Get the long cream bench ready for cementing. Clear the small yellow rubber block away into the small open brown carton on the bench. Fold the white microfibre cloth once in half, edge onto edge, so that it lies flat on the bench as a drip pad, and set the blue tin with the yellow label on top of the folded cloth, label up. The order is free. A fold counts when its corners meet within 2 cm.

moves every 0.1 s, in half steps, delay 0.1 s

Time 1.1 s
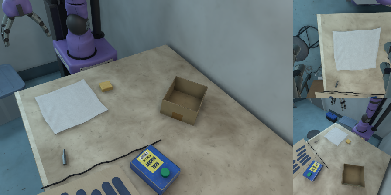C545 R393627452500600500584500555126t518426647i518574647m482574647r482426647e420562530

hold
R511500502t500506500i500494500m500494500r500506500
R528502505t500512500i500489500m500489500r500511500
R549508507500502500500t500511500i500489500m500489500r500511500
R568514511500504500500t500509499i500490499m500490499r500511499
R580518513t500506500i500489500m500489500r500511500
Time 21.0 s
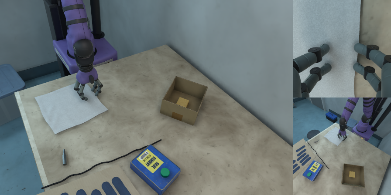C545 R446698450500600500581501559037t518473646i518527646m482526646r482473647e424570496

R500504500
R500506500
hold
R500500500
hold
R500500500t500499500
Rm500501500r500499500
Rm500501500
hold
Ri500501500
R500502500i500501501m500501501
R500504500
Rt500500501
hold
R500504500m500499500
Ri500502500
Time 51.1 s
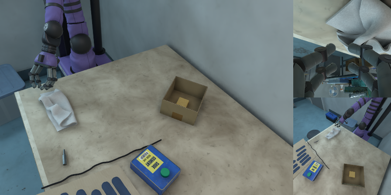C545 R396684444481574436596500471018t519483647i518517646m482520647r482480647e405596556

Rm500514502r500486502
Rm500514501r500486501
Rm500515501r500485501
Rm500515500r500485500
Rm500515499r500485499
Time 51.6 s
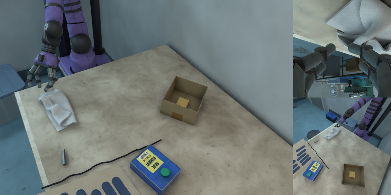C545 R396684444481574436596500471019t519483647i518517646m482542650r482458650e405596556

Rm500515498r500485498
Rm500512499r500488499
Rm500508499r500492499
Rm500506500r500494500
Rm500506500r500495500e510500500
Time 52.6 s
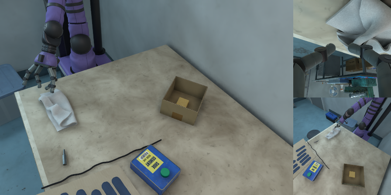C545 R396684444481574436596500471019t519483647i518517646m482568648r482432648e414595555

Rm500505499r500496499e528496495
Rr500496499e525498495
Re525498495
Re524498496
Rr500499500e521498495
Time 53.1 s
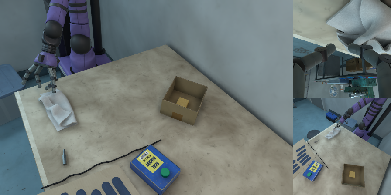C545 R396684444481574436596500471018t519483647i518517646m482575647r482427647e421594554

Re519498496
Re519500496
Re518500495
Re518500495
Re518500495
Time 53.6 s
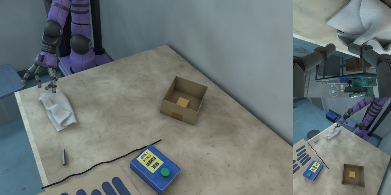C545 R396684444481574436596500471018t519483647i518517646m482575646r482426647e426594552

R499500498500496500500
R499502498500492500500
R496506498502486499500
R493510497502482499500
R491510497502478499500
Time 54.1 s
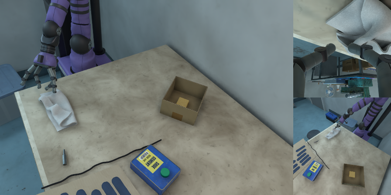C545 R395685443486575435598500479018t519483647i518517646m482575647r482426647e419594552

R492510496503478501500
R492510496503478501500
R495510496502478499500e450506498
R493510497500478500500
R492510496501478502500
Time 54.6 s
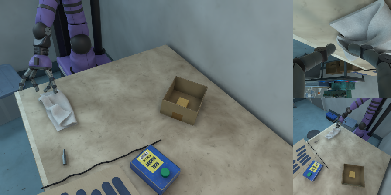C545 R394688442499576435600500498018t519483647i518517646m482575647r482426647e407595552

R492510496503480501500
R495508496502484499500
R498504497
R499500498500498500500
hold
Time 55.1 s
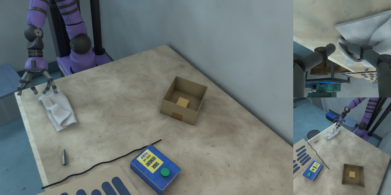C545 R393690441509577436599500514018t519483647i518517646m482575647r482426647e396598550

hold
hold
R501502497
R501504494
R502506492
R502506492
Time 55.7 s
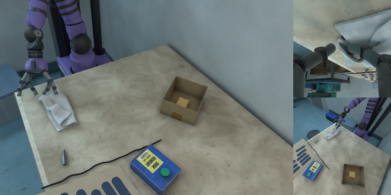C545 R393691440509577436599500514018t519483647i518517646m482575647r482426647e396597549

R502506489
R503506486
R503508486
R505508487
R505506487
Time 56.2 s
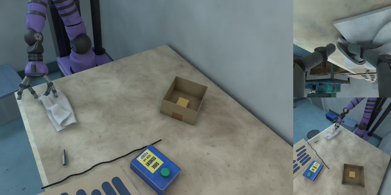C545 R394693437509577436599500514018t519483647i518517646m482575647r482426647e394597544

R504504488
R503502491
R503502491
hold
hold
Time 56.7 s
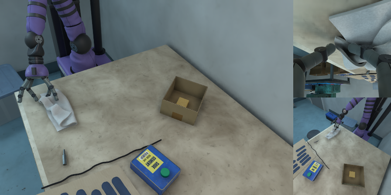C545 R395694434509577436599500514018t519483647i518517646m482575647r482426647e394597540

hold
R501500497500496500500e499500496
R502502496501490502500
R501500494503486501500
R500498493503482501500
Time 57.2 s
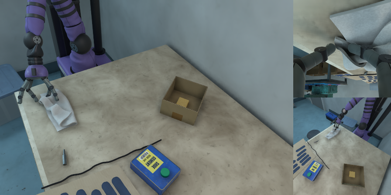C545 R395694433513577438598500521018t519483647i518517646m482575647r482426647e392597539

R500498493503480501500
R503500493503482501500
R502498492500482500500
R502498492500482500500
R498500494503484501500
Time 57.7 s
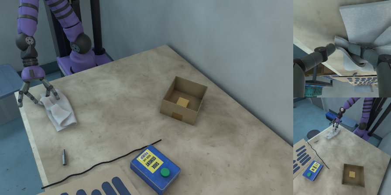C545 R395694431524578442593500538018t519483647i518517646m482575647r482426647e384600537

R499500496503488501500
R499500498
R500500500500502500500
hold
hold
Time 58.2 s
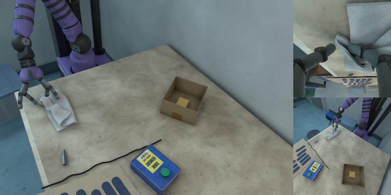C545 R396694431526579444591500542018t519483647i518517646m482575647r482426647e382601536

hold
hold
R506502501
R510504500
hold
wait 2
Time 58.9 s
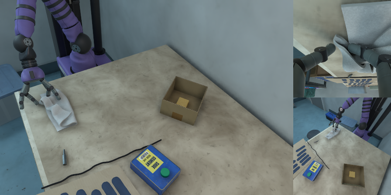C545 R397695431526579444591500542018t519483647i518517646m482575647r482426647e383601536

Rt500518495i500487495
hold
Rt500517495i500488495
Ri500489496
Ri500489496
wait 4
R501492502501500502500
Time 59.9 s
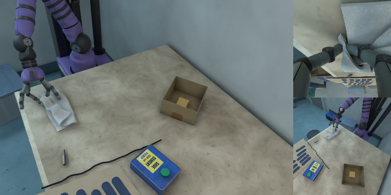C545 R397695431526579444591500542001t519495645i518512644m482575647r482426647e382601536

R502484503505498504500
R502476506511498505500
R503470508513498505500
R504470509515498507500
R505472511515496507500
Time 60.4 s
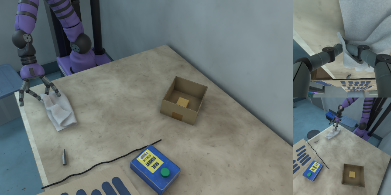C545 R397689433523584451590500543001t519495645i518512644m482575647r482426647e393597535

R510474515518496509500
R513478518520496511500
R515482519520496511500
R515484519518496509500
R520486518520496511500
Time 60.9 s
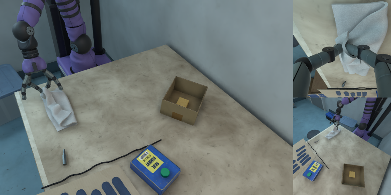C545 R400684437517592466589501546001t519495645i518512644m482575647r482426647e404594534

R521488520520496511500
R522490521518496509500
R523492523515496507500
R523496523512496506500
R522498524512496506500
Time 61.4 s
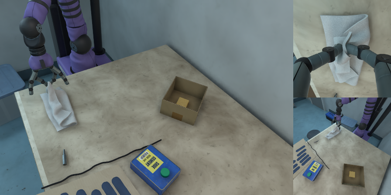C545 R405681443509598482587501550001t519495645i518512644m482575647r482426647e408593532

R525498522511496505500
R525498519509498506500
R524498520509498506500
R524498520511496505500
R525500519511496505500
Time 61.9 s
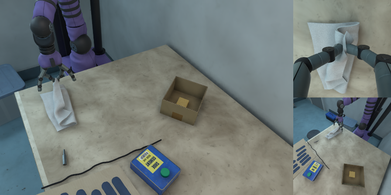C545 R412680449504600492585501552001t519495645i518512644m482575647r482426647e408593534

R527500518508496504500
R523500516507496503500
R515500511507498503500
R508500504
hold
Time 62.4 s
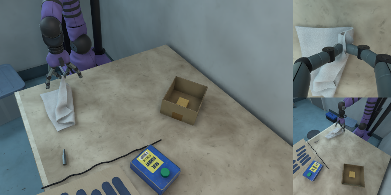C545 R418680454500600500584500555001t519495645i518512644m482575647r482426647e410593533

hold
hold
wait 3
R505500504498500501500
R512502506
R518502512498500501500
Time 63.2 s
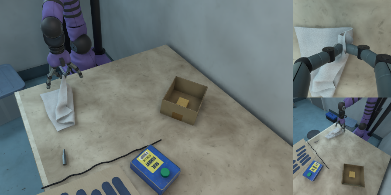C545 R419680455499600499584501555001t519495645i518512644m482575647r482426647e409593534

R523502516498500504500
R524502517498500504500
R524504517498500504500
R524508520
R525508519498500501500
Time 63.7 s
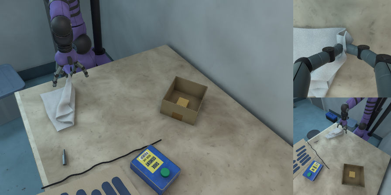C545 R425682459496600497584505555001t519495645i518512644m482575647r482426647e405594537

R525510519497500502500
R525510519498500504500
R523510518497500502500
R521510520
R519512521496500501500
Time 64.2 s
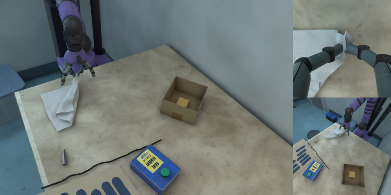C545 R432685464494600495583508555001t519495645i518512644m482575647r482426647e403594539

R523514518494500502500
R523514518
R520514518497498502500
R520514518496498501500
R520516518496500501500
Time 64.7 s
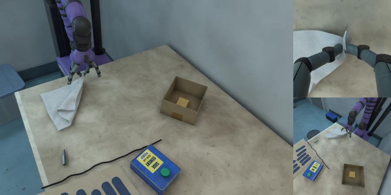C545 R438688469492599490583512555001t519495645i518512644m482575647r482426647e402595541

R515514514
R510510510498500501500
hold
R501500502
hold
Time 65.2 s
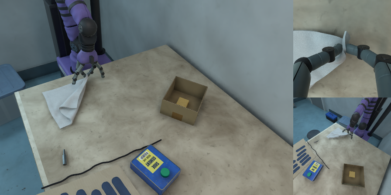C545 R440691472491599488583514554001t519495645i518512644m482575647r482426647e402595541

hold
R500500500r500502500
Rr500515505
hold
Rr500515504
Rr500515503
Rr500515502
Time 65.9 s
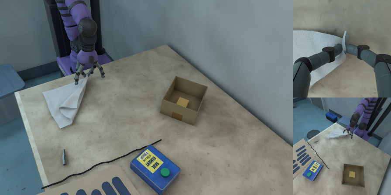C545 R440691472491599488583514554001t519495645i518512644m482575647r482442651e402595541

Rr500514502
Rr500511500
Rr500508500
Rr500505499
Rr500505499
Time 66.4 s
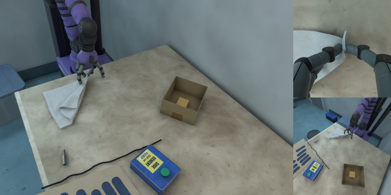C545 R440691472491599488583514554001t519495645i518512644m482575647r482459653e402595541

Rr500504499
R500498500r500505499
R496492498502500499500r500504499
R492484496503500498500r500504499
R489478491507500495500r500504498
R486472487509500492500r500504498
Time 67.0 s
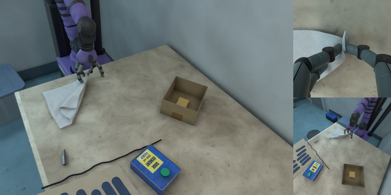C545 R439689471492599490583512555001t519495645i518512644m482575647r482467651e401595541

R481472486512500492500r500504498
R477474484512500492500r500504498
R477478482512500492500r500504498
R477482482513500494500r500504498
R476484480513500494500
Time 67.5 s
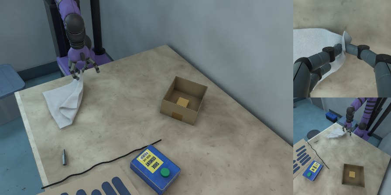C545 R434682467501600501583499555001t519495645i518512644m482575647r482474648e403594539

R475486478513500494500
R474488479513500494500
R474490479513500494500
R472490481512500492500
R471492479512500492500
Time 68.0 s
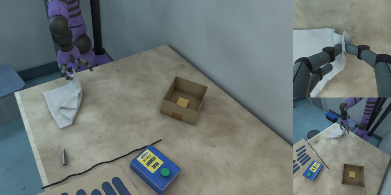C545 R428679463507599512583488555001t519495645i518512644m482575647r482475647e409593533

R471496479513498494500
R472500478512498492500
R470502477510500490500
R468502478510500490500
R469506480510500490500
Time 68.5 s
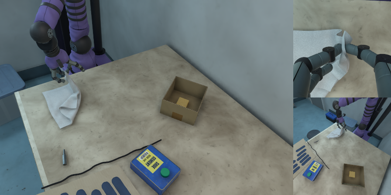C545 R420678457515596523581475553001t519495645i518512645m482575647r482475647e426593520

R469510480508500490500e543522429
R472512481508498490500
R475514481510498490500
R476516483509500489500
R476518483506500488500
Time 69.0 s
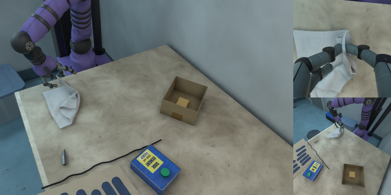C545 R411681451525591533577461551001t519496645i518512645m482575647r482475647e436601497

R474520484505500489500e478518454
R475522485505502489500e467514462
R475524485503502491500e466514465
R478524486502502492500e468516468
R482520491502502492500e474514477
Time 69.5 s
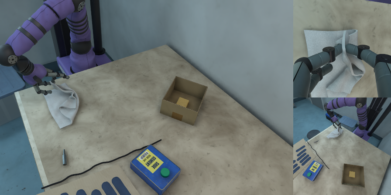C545 R405687446534586537573451548000t519496645i518512645m482575647r482475647e429606485

R488514494e479508483
R494506499501500497500
hold
hold
hold
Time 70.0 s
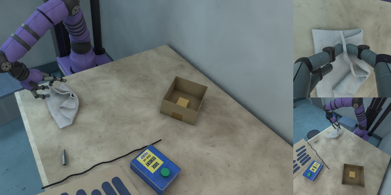C545 R403689446538585538571447547000t519496645i518512645m482575647r482475647e426607483

hold
hold
R499500496
R501498494
R502498496
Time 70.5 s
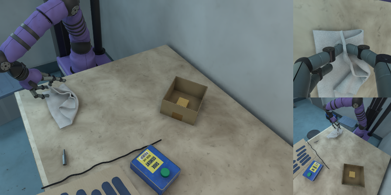C545 R403689445538585537571447547000t519496645i518512645m482575647r482475647e426607483

hold
hold
R500500500
R499502498
R496504498497502499500
R491506497494504499500e483496507
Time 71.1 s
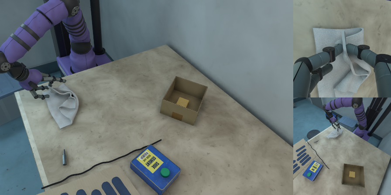C545 R403689444538585537571448547000t519496645i518512645m482575647r482475647e426607483

R485506496493504497500e476494507
R484508494492506496500e477496506
R487510495491506497500e479498505
R485512496491506497500e480496506
R485512496489506495500e480496506
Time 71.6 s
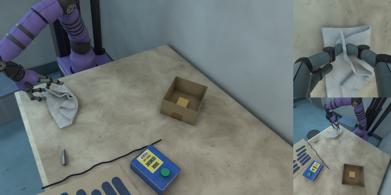C545 R399692443542586529572449547000t519496645i518512645m482575647r482475647e420606484

R488510496491506497500e485496506
R492508498492504498500e492498506
R496506498e495498503
hold
hold
